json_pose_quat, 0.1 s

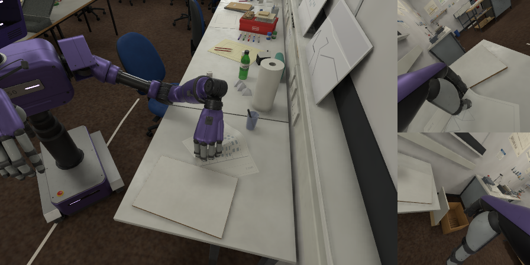R 661 52 320, 0 0 -100, 100 0 0, 168, tips 26 -18 216, 37 182 218, 7 183 219, -22 184 213, -49 181 180. L 831 692 55, 3 -3 -100, -71 71 -4, 16, tips 27 -58 218, 37 -100 220, 7 -100 219, -22 -95 213, -48 -98 191. Camera 1433 297 977, -58 36 -73, 53 85 0
{"right": {"position": [0.661, 0.052, 0.320], "rotation": [0.000, 0.707, 0.707, -0.001], "gripper": 0.168, "thumb": [0.026, -0.018, 0.216], "index": [0.037, 0.182, 0.218], "middle": [0.007, 0.183, 0.219], "ring": [-0.022, 0.184, 0.213], "little": [-0.049, 0.181, 0.180]}, "left": {"position": [0.831, 0.692, 0.055], "rotation": [0.007, -0.383, 0.923, -0.019], "gripper": 0.016, "thumb": [0.027, -0.058, 0.218], "index": [0.037, -0.100, 0.220], "middle": [0.007, -0.100, 0.219], "ring": [-0.022, -0.095, 0.213], "little": [-0.048, -0.098, 0.191]}}

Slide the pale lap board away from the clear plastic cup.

{"left": {"gripper": 0.013, "thumb": [0.027, -0.060, 0.218], "index": [0.037, -0.099, 0.219], "ring": [-0.022, -0.094, 0.213]}}
